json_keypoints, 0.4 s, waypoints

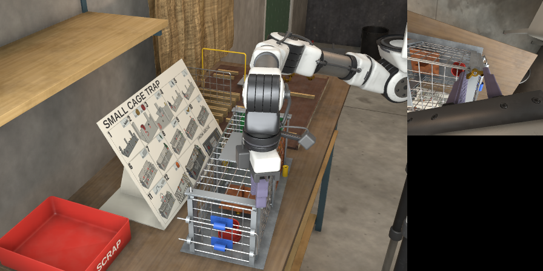R 450 564 179, 0 0 -100, -51 86 0, 31. Base. Camera 258 1240 732, 36 -78 -51, -91 -40 -2
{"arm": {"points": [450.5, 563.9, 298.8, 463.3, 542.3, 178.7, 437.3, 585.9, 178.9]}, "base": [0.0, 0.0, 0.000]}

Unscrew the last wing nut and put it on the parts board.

{"arm": {"points": [450.9, 562.7, 298.7, 456.5, 554.8, 178.7, 444.8, 571.0, 178.8]}}
